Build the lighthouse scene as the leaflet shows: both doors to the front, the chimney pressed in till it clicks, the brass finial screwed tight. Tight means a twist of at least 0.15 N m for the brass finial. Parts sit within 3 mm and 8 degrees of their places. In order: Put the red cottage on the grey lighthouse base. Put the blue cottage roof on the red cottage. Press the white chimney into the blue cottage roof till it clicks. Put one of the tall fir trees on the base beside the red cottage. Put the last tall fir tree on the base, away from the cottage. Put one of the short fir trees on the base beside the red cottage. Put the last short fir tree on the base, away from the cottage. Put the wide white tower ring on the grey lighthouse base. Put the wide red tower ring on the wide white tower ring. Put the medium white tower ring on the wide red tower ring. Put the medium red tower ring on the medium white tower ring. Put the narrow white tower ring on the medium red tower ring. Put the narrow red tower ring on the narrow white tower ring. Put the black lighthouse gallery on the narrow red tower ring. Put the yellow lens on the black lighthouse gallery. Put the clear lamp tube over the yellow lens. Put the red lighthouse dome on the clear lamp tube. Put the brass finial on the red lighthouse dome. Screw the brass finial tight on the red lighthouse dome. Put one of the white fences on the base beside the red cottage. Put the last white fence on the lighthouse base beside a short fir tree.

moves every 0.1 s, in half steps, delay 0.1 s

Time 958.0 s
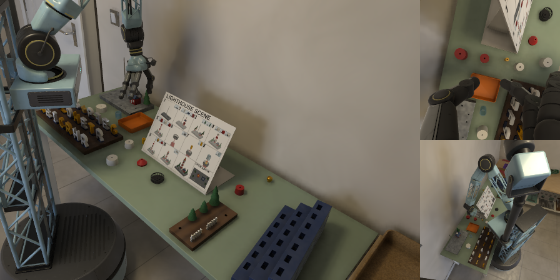C533 R435684625519597483445496416043t500466676i530622659m500532678r470623659e423512589

R516492369502526506500
R529492374504530507500
R547496380504532507500
R562504385504532505500
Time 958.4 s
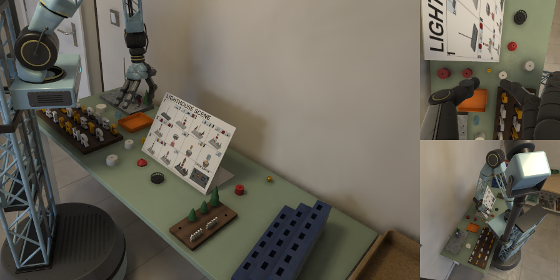C533 R441683599511598483430496429043t500466676i530622659m500532678r470623659e422507572

R572512390504532505500
R576514395504532505500
R577514396505532503500
R577514399504532502500
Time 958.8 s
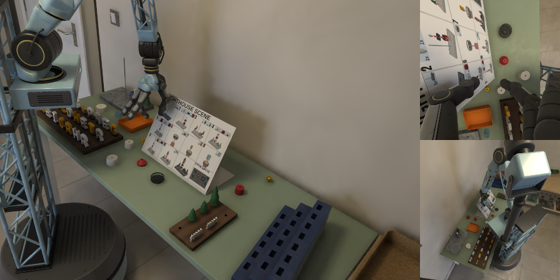C533 R457686576504599485415496447043t500466676i530622659m500532678r470623659e429509554

R580514399504532502500
R585516400506532500500
R587518398506534500500
R585518400506534500500
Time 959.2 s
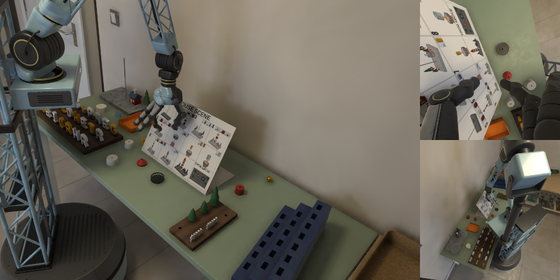C533 R472689558500599488406496466043t500466676i530622659m500532678r470623659e434514539

R584520401506534500500
R585522400506534498500
R585522400506534498500
R584520401504532499500
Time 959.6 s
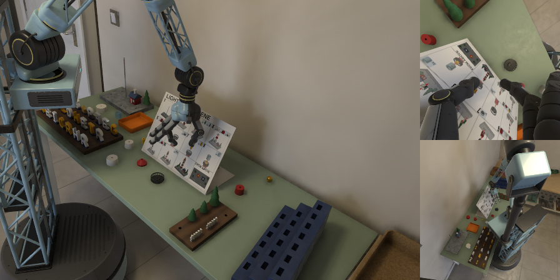C533 R492694535496600494400496494043t500466676i530622659m500532678r470623659e440525515

R582520400504528499500
R582522400503528497500
R581526398505528496500
R578530401505526496500
